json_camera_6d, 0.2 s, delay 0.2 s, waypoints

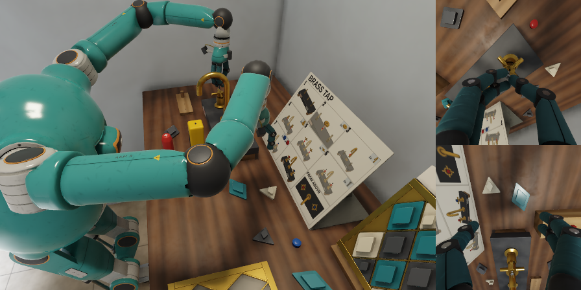R 97 11 814, 2 76 65, -97 16 -16, 104, tips 0 -61 146, 12 60 147, -12 60 147. L 11 -246 1090, -2 79 61, 53 -51 68, 0, tips 0 9 145, 12 -9 147, -12 -3 145. Base. Camera 692, -2 -76 -65
{"right": {"position": [0.097, 0.011, 0.814], "rotation": [0.225, 0.632, -0.742, -0.974, 0.161, -0.158], "gripper": 0.104, "thumb": [0.000, -0.061, 0.146], "index": [0.012, 0.060, 0.147], "middle": [-0.012, 0.060, 0.147]}, "left": {"position": [0.011, -0.246, 1.090], "rotation": [-0.849, -0.335, 0.409, 0.529, -0.512, 0.677], "gripper": 0.000, "thumb": [0.000, 0.009, 0.145], "index": [0.012, -0.009, 0.147], "middle": [-0.012, -0.003, 0.145]}, "base": [0.000, 0.000, 0.000]}

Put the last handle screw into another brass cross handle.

{"right": {"position": [0.096, 0.011, 0.814], "rotation": [0.218, 0.633, -0.743, -0.976, 0.155, -0.154], "gripper": 0.104, "thumb": [0.000, -0.060, 0.146], "index": [0.012, 0.060, 0.146], "middle": [-0.012, 0.060, 0.146]}, "left": {"position": [0.014, -0.241, 1.093], "rotation": [-0.849, -0.333, 0.410, 0.528, -0.515, 0.675], "gripper": 0.000, "thumb": [0.000, 0.004, 0.143], "index": [0.012, 0.000, 0.143], "middle": [-0.012, -0.003, 0.145]}, "base": [0.000, 0.000, 0.001]}
